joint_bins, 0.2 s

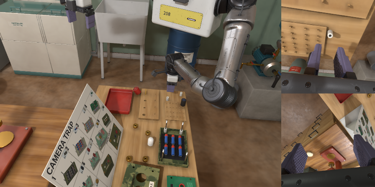R joints 68 59 -48 124 94 -115 62, 409 -300 472, 0 0 -100, 0 100 0, 94. L joints 48 14 -121 127 34 -89 -117, 125 25 97, 0 0 -100, -90 -44 0, 28. Torso joints 506. Base. Camera 1013 372 803, -67 -40 -63, -55 84 4

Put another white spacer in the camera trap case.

128 128 128 128 129 128 128 255 125 124 127 123 126 129 127 76 127 128 128 128
